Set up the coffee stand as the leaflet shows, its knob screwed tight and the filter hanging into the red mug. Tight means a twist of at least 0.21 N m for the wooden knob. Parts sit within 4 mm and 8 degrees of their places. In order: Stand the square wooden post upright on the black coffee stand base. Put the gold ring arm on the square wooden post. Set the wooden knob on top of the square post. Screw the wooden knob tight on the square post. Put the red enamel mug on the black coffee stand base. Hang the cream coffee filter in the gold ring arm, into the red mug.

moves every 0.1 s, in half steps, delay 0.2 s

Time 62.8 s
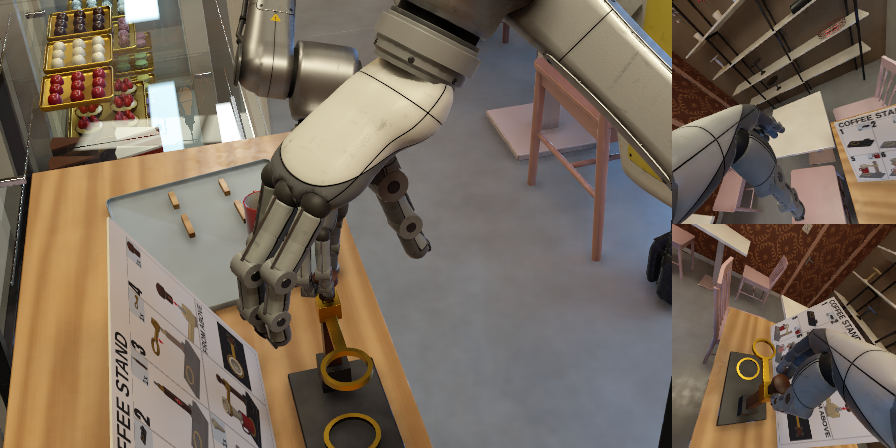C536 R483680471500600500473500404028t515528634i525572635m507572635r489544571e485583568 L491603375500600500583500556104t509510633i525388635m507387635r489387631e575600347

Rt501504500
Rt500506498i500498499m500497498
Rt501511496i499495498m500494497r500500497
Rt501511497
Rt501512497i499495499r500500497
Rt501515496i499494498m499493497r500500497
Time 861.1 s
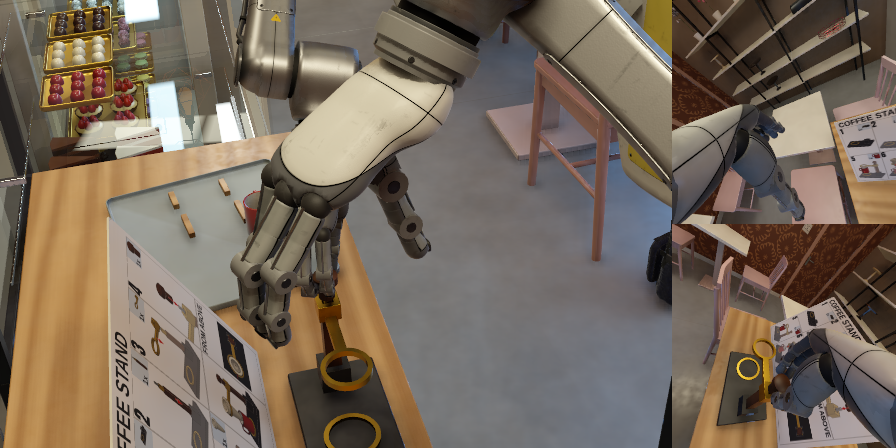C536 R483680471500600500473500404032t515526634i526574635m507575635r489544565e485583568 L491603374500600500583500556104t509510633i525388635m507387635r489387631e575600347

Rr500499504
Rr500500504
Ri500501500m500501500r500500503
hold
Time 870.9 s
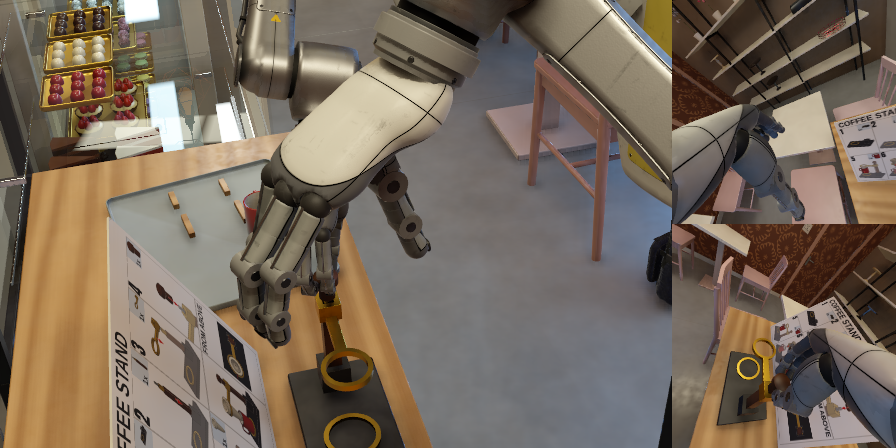C536 R483680471500600500473500404022t515531633i526569635m506569635r489544567e485583568 L491603375500600500583500556104t509510633i525388635m507387635r489387631e575600347

Rt500508498i499497499m500496498r500500499
Rt500501500i500500499m500500499r500500502
Rt500500499i500501500m500501500
Ri500501500m500501500
Rt500500499i500501500m500501500
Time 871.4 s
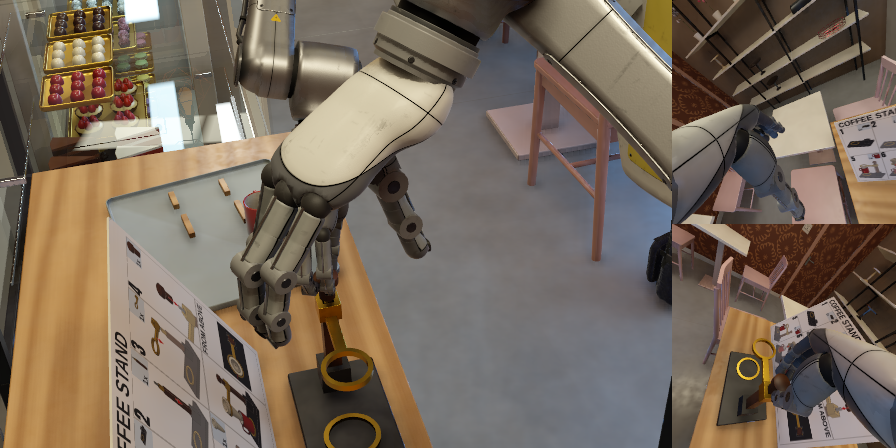C536 R483680471500600500473500404023t515530634i525569635m506570635r489543565e485583568 L491603374500600500583500556104t509510633i525388635m507387635r489387631e575600347

Rt500499500i500502500m500502500
Rt499497500i500504500m500504500
hold
hold
Ri500502500m500502500r500500502
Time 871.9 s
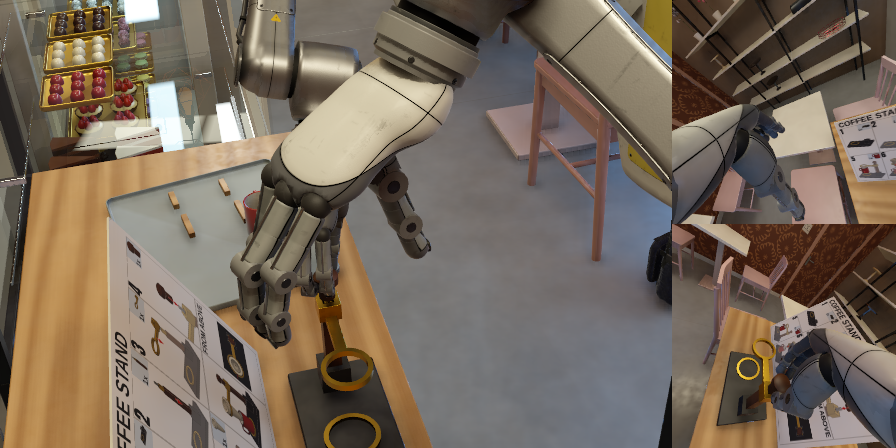C536 R483680471500600500473500404030t515527633i526573635m506573635r489543567e485583568 L491603374500600500583500556104t509510633i525388635m507387635r489387631e575600347

Rt500499501r500500503
Rr500500504
Rm500501500
Ri500501500
Rt501503500i500498500m500497500
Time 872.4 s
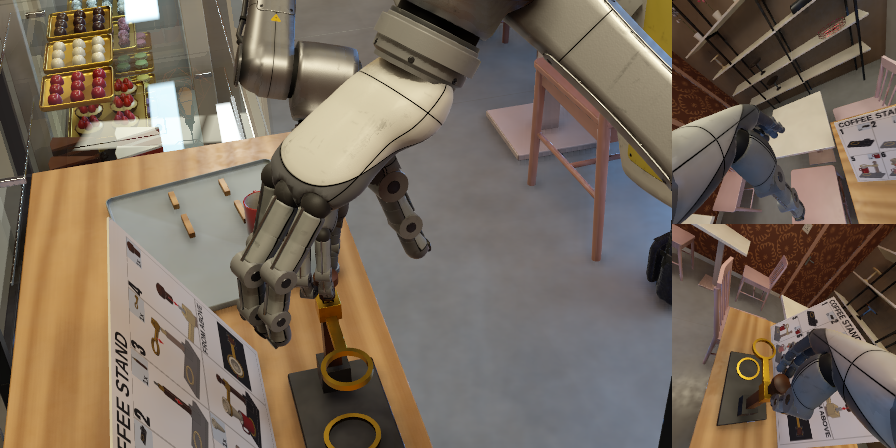C536 R483680471500600500473500404035t514525634i526576635m506576635r489543570e485583568 L491603374500600500583500556104t509510633i525388635m507387635r489387631e575600347

Rt501505500i500497500m500495500
Rt501505500
Rt501504500i500497500m500495500
Rt500499500i500497500
Ri500497501
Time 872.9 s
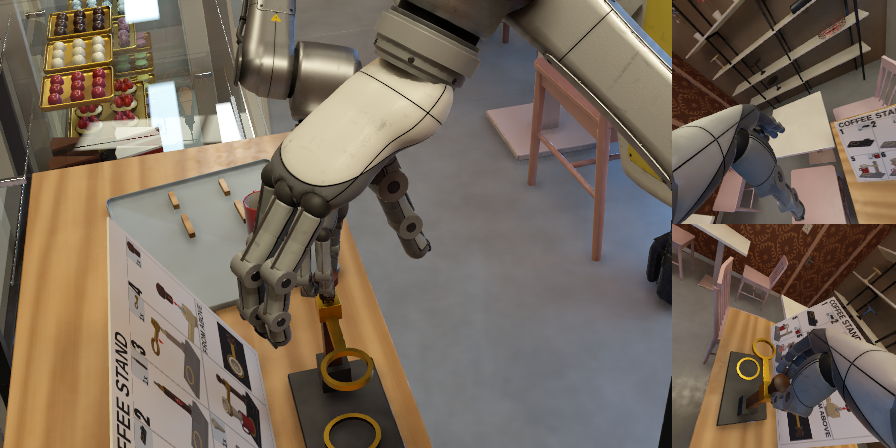C536 R483680471500600500473500404028t515529634i526573635m506572635r489543571e485583568 L491603375500600500583500556104t509510633i525388635m507387635r489387631e575600347

Rt500502500i500501501m500499500
Rt501510498i500499499m500497498r500500499
Rt501513497i499497498m500495498r500500497
Rt501511497
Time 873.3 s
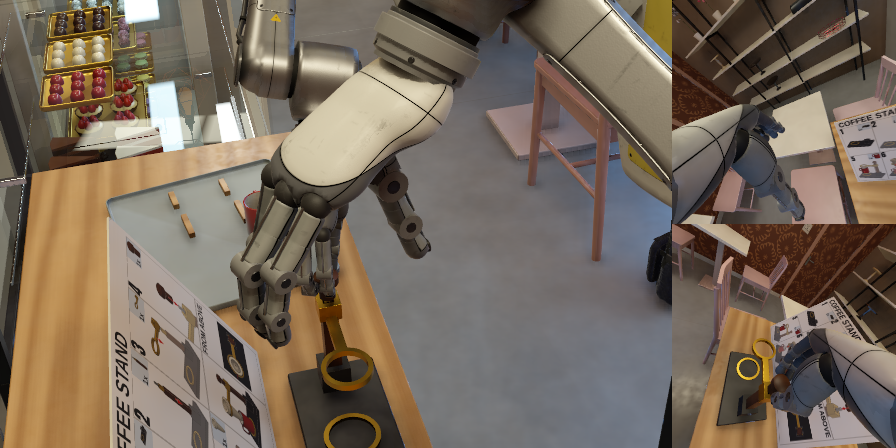C536 R483680471500600500473500404026t515529634i526571636m506570635r489543571e485583568 L491603374500600500583500556104t509510633i525388635m507387635r489387631e575600347

Rt501511497i499496499m500493498r500500497
Rt500505499i500498500m500497499r500500499
Rt500499500i501500500m500500499r500500502
Ri500501500m500501500
Rt500499500i500502500m500501500
Rm500501500
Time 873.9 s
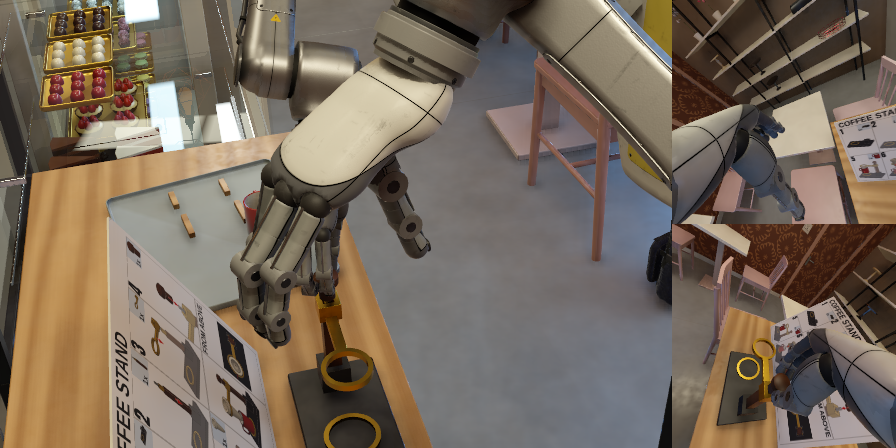C536 R483680471500600500473500404025t515529634i526570635m507570635r489543569e485583568 L491603374500600500583500556104t509510633i525388635m507387635r489387631e575600347

Rt500499500i500502500m500502500
Rt499496500i500503500m500504500
Ri500502500
Rm500503500
Ri500501500m500502500r500500501
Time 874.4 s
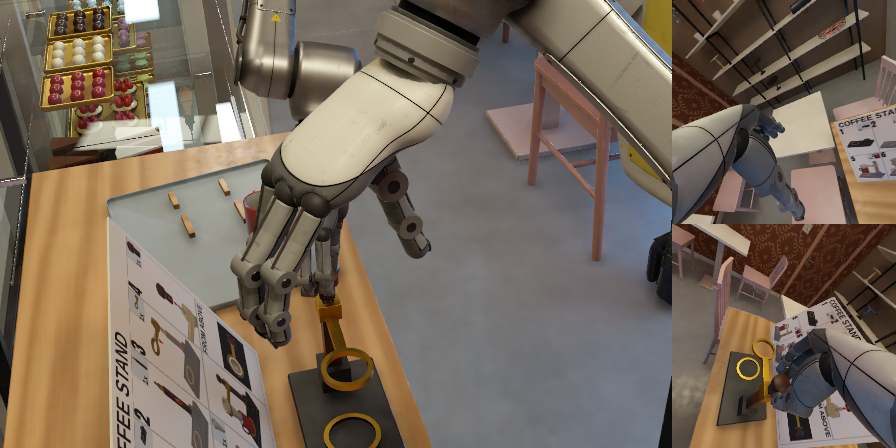C536 R483680471500600500473500404032t514526634i525574635m507574635r489543570e485583568 L491603374500600500583500556104t509510633i525388635m507387635r489387631e575600347

Ri500502500
hold
Ri500501501
hold
Rt501504500i500498500m500497500
Rt501505500i500495500m500496500
Rt501505500i500495500m500496500
Rt501504500i500495500m500496500
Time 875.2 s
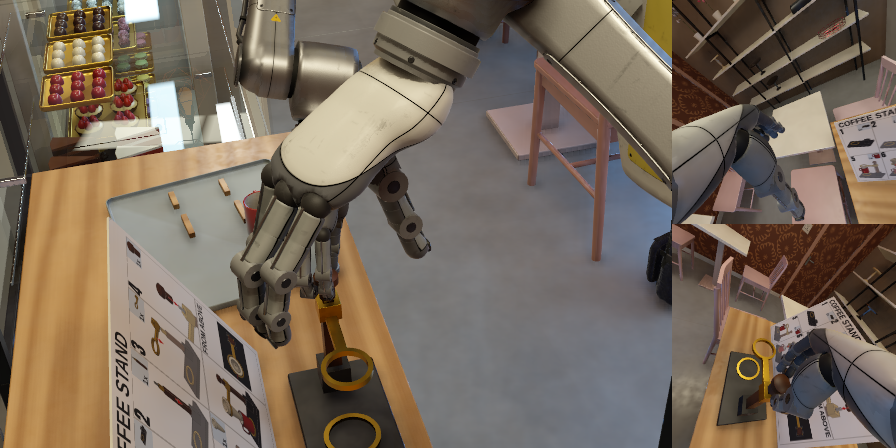C536 R483680471500600500473500404030t515528634i526574635m507574635r489543571e485583568 L491603374500600500583500556104t509510633i525388635m507387635r489387631e575600347

Rt500502500i500499500m501500500
Rt501509498i499497499m500497499r500500499
Rt501517495i499493498m500493497r500500497
Rt502523492i499490496m499490496
Rt502522493i499490497r500500497
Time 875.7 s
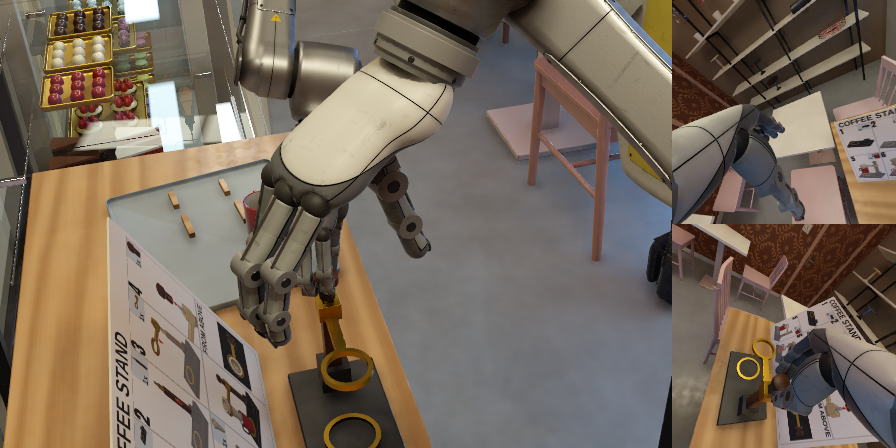C536 R483680471500600500473500404023t515531634i525570635m507571635r489544570e485583568 L491603375500600500583500556104t509510633i525388635m507387635r489387631e575600347

Rt502522493i498489497m499490497r500500497
Rt502522493r500500497
Rt502522493r500500497
Rt501521493r500501497
Rt501511497i500495498m500496498r500500499
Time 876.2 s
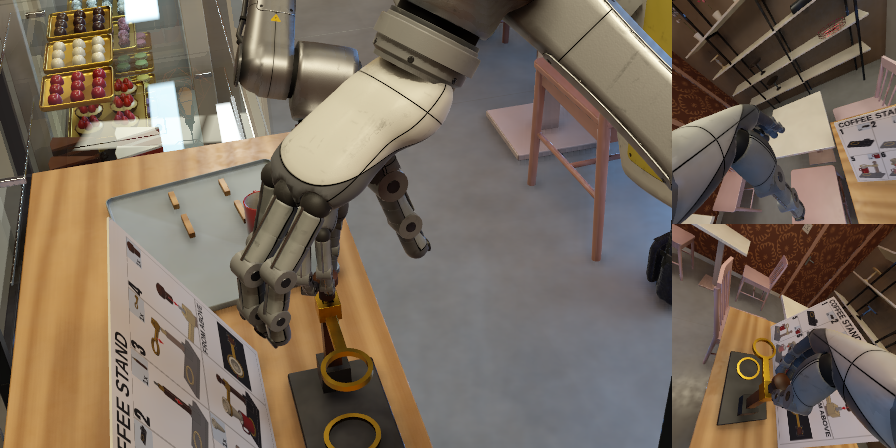C536 R483680471500600500473500404022t516532634i525569635m506570635r489544565e485583568 L491603375500600500583500556104t509510633i525388635m507387635r489387631e575600347

Rt500501500i501500500m501500500r500500502
Rt500499500i500501500m500501500
Rm500501500
Ri499501500
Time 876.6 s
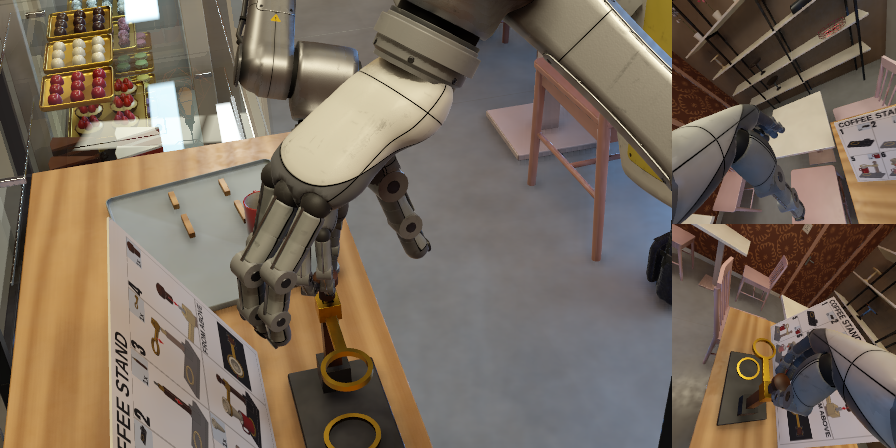C536 R483680471500600500473500404025t515530634i526570635m506571635r489544566e485583568 L491603374500600500583500556104t509510633i525388635m507387635r489387631e575600347

Rt500500499i500502500m500501500
Rt499496500i500505500m500505500
Rt499495500r500500503
Rr500500504
Rt500498500i500502500r500500504
Rr500500503
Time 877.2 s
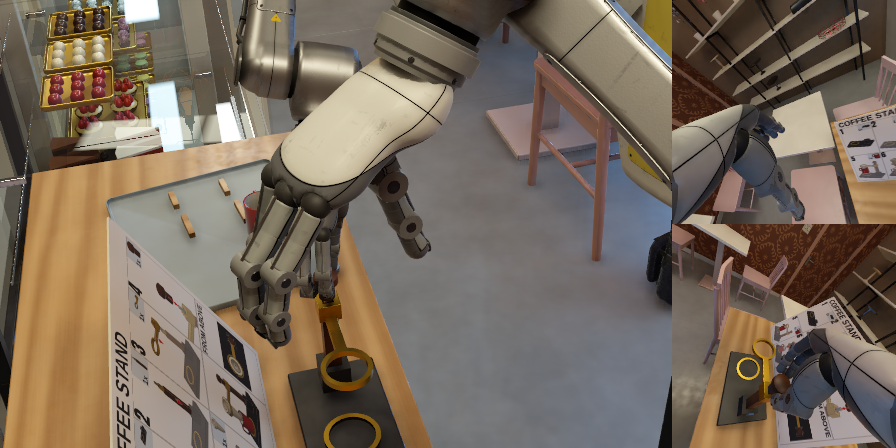C536 R483680471500600500473500404035t514525634i525575635m506576635r489544568e485583568 L491603374500600500583500556104t509510633i525388635m507387635r489387631e575600347

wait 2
Rm501501500
Rt500503500i500497500m501498500
Rt501504500i500496500m500496500
Rt501504500i500496500
Rt501504500i500496500m500496500
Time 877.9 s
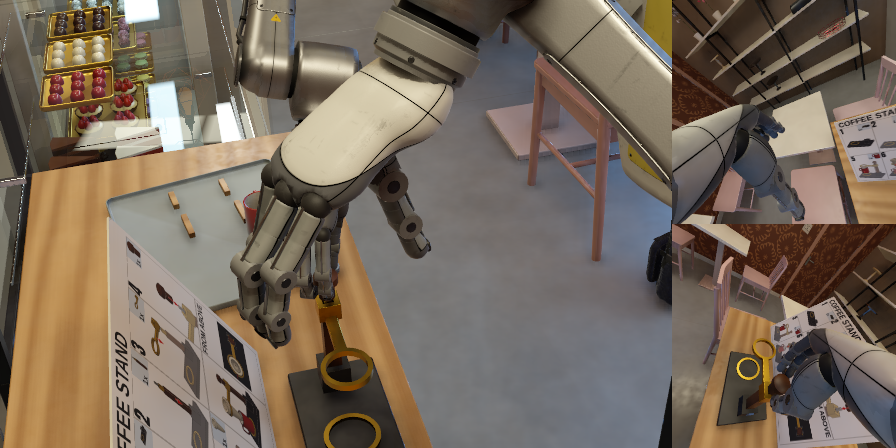C536 R483680471500600500473500404034t515526634i525575635m507575635r489544571e485583568 L491603374500600500583500556104t509510633i525388635m507387635r489387631e575600347

Ri500496500m500496500
Rt500503500
Rt500507498i500498499m500498499r500500499
Rt501516495i499494498m500494497r500500497
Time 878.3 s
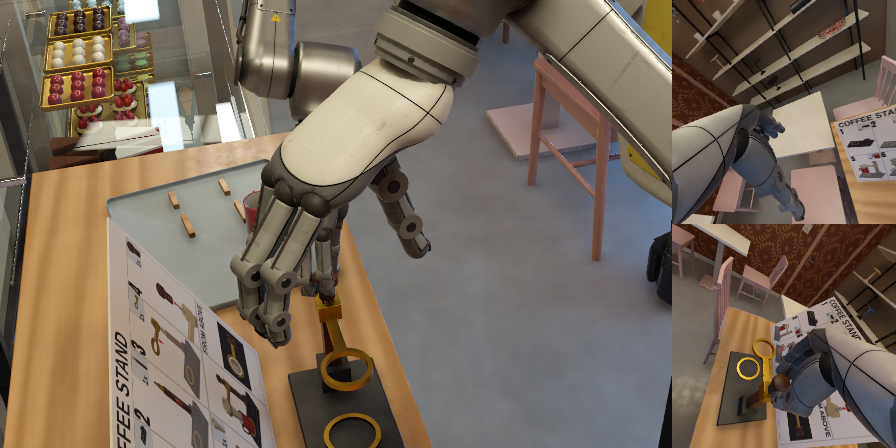C536 R483680471500600500473500404025t515529634i525570635m507571635r489544571e485583568 L491603375500600500583500556104t509510633i525388635m507387635r489387631e575600347

Rt502523493i499491497m500491496
Rt502521493r500500497
Rt502521493i499489497m499489496r500500497
Rt501521493r500500497
Rt501521493r500500497
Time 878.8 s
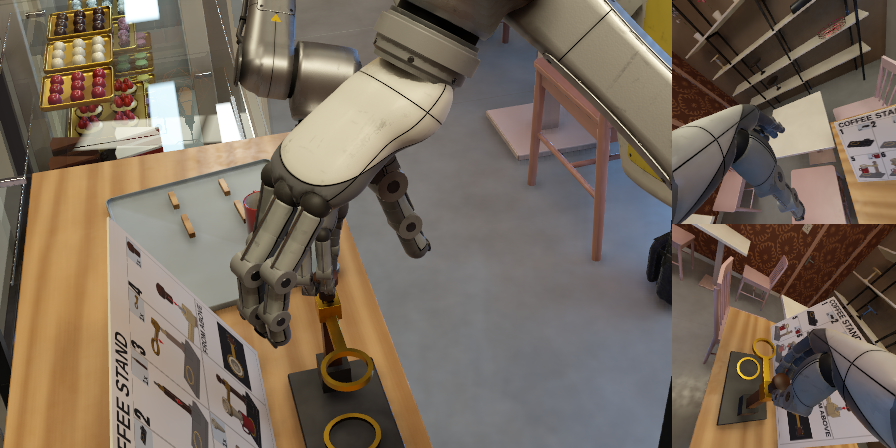C536 R483680471500600500473500404022t516532633i526569635m507570634r489544568e485583568 L491603375500600500583500556104t509510633i525388635m507387635r489387631e575600347

Rt501521493r500501497
Rt501521493i498490497m500491496r500501497
Rt501511498i499495499m500495499r500500499
Rt500501500i501500500m500499500r500499502
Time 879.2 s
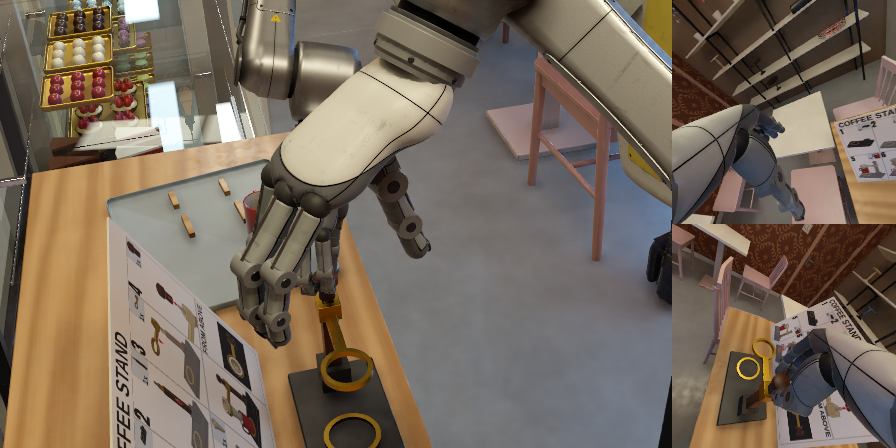C536 R483680471500600500473500404021t516532633i526569635m506569634r489544564e485583568 L491603375500600500583500556104t509510633i525388635m507387635r489387631e575600347

Rt500499500i500501500m500501500
hold
Rt500500499i500501500m500501500
Rt500500499i500501500m500501500
Rt500497500i500504500m500505500
Rt499496500
Rm500502500
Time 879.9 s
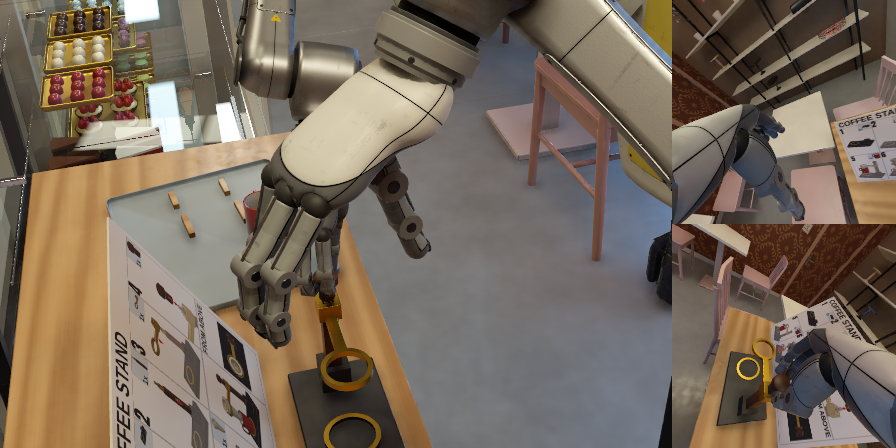C536 R483680471500600500473500404026t515529633i526571635m506571635r489544565e485583568 L491603374500600500583500556104t509510633i525388635m507387635r489387631e575600347

Ri500502500m500501500r500500503
Ri500502500r500500504
Rm501501500r500500505
Rt500500501
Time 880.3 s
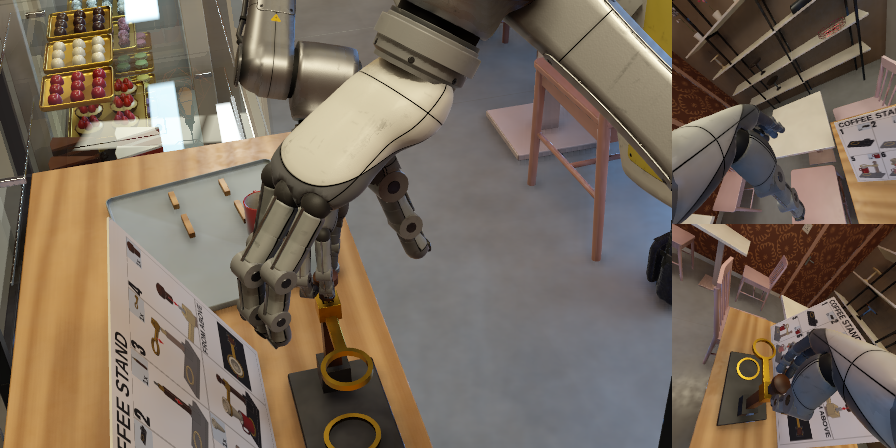C536 R483680471500600500473500404034t514525633i526575635m506575635r489544567e485583568 L491603374500600500583500556104t509510633i525388635m507387635r489387631e575600347

Rm500501501r500500502
Rt500502501i500498501m500498501r500500501
Rt501505500i500496500m500496500
Rt501506500i500495500m500495500
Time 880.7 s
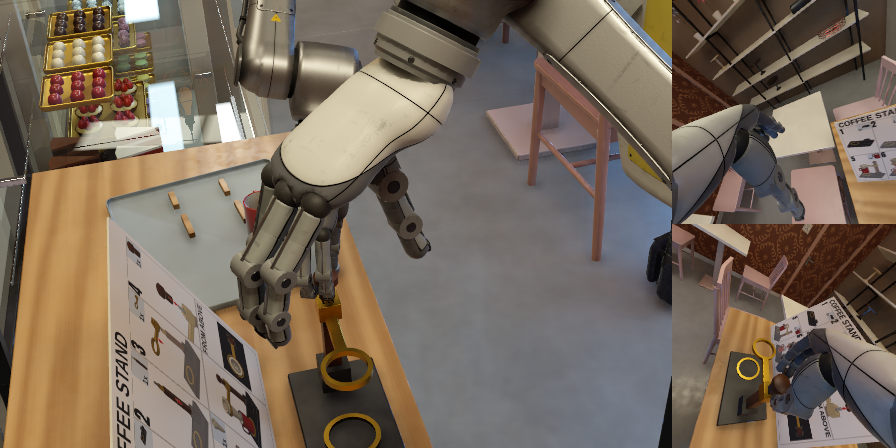C536 R483680471500600500473500404035t514525634i526576635m507576636r489544571e485583568 L491603375500600500583500556104t509510633i525388635m507387635r489387631e575600347

Rt501506500i500494500m500495500
Rt500505498i499497499m500498499
Rt501513496i499495498m500495497r500500497
Rt502521493i498492497m500491496
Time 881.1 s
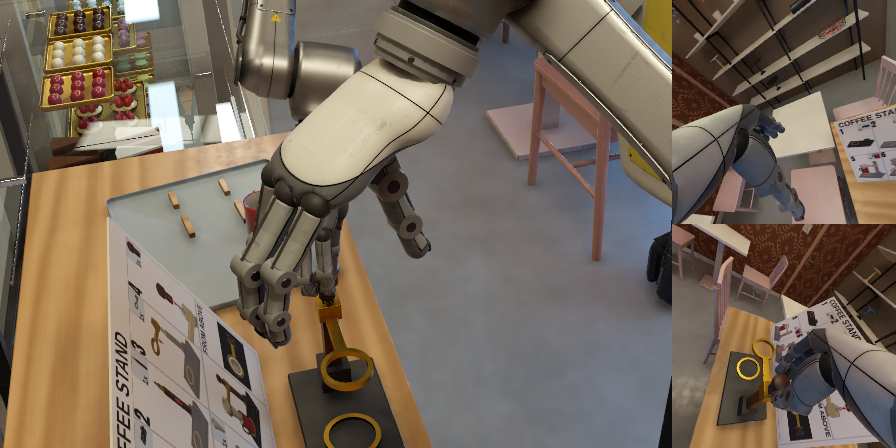C536 R483680471500600500473500404025t515530635i526570635m507571636r489544571e485583568 L491603375500600500583500556104t509510633i525388635m507387635r489387631e575600347

Rt502521493i499491497r500500497
Rt501521494m499491497r500500497
Rt502521493i499490497m499490496r500500497
Rt501521493r500500497
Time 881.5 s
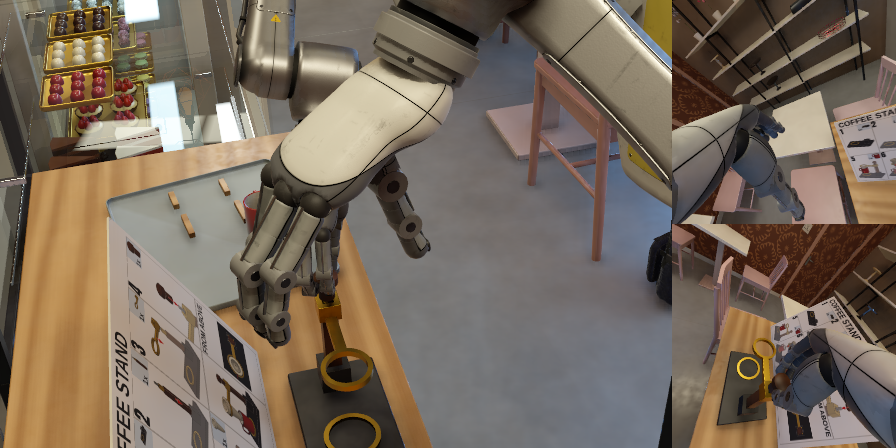C536 R483680471500600500473500404022t516532633i526569634m507570634r489544567e485583568 L491603375500600500583500556104t509510633i525388635m507387635r489387631e575600347

Rt501521493r500501497
Rt501521493r500501497
Rt500511497i499495499m500495498r500500499
Rt500500499i499500500m500499500r500499502
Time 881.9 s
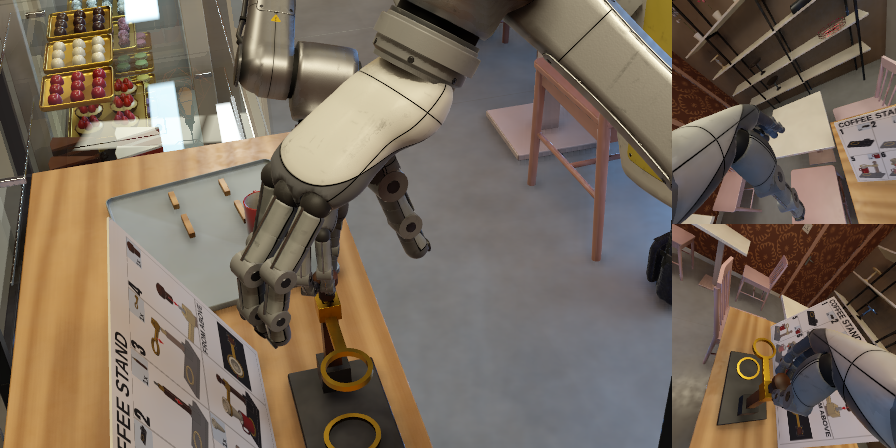C536 R483680471500600500473500404022t516532634i526569634m506570634r489544563e485583568 L491603375500600500583500556104t509510633i525388635m507387635r489387631e575600347

Rt500499500i500501500m500501500
hold
Rt500501500i500501500m500501500
Rt500500499i500502500m500502500
Rt500498500i500504500m500504500
Rt500497500i500502500
Rm500502500
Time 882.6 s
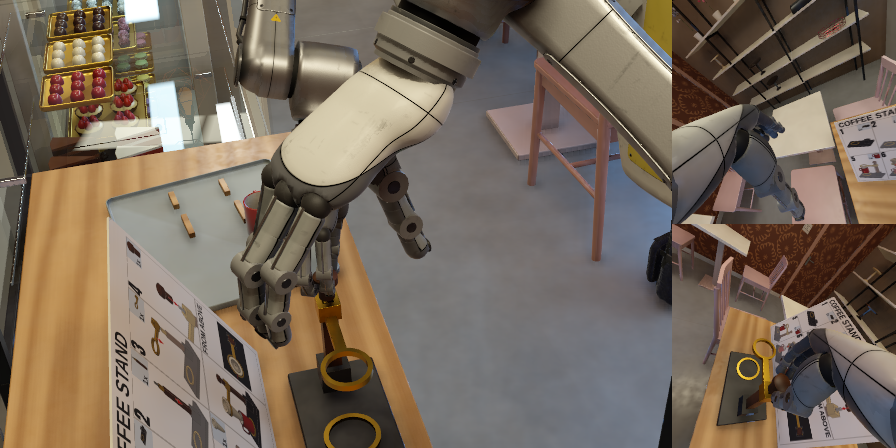C536 R483680471500600500473500404027t515529633i526572635m506572635r489543565e485583568 L491603374500600500583500556104t509510633i525388635m507387635r489387631e575600347

Rt500498500i500501500r500500502
Rt500498500i500502500m500501500r500500504
Ri500503501r500500505
Rm500501501
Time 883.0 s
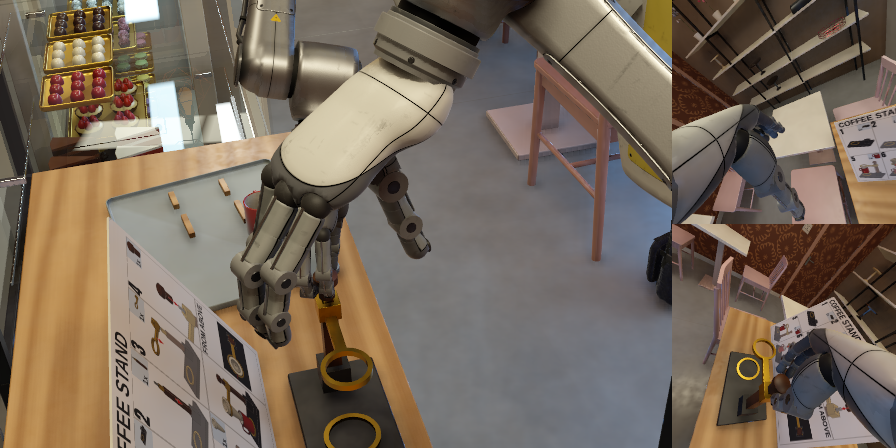C536 R483680471500600500473500404032t515526634i526574635m506575635r489543566e485583568 L491603374500600500583500556104t509510633i525388635m507387635r489387631e575600347

Rr500500502
Rt500502501i500497500m501498501r500500501
Rt501504501i500494500m500495500
Rm500494500
Rt501505500i500495500m500495500
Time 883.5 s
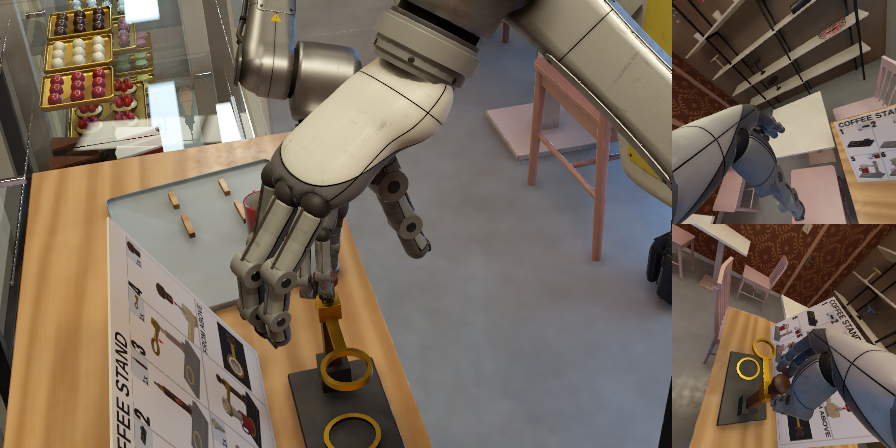C536 R483680471500600500473500404033t515526634i526575636m507575636r489543571e485583568 L491603374500600500583500556104t509510633i525388635m507387635r489387631e575600347

Rt500504499i500498499m500498499
Rt501512497i499495498m500495497r500500498
Rt501516496i499493498m500493497r500500497
Rt501515495r500500497
Rt501515495i499493498m500493497r500500497
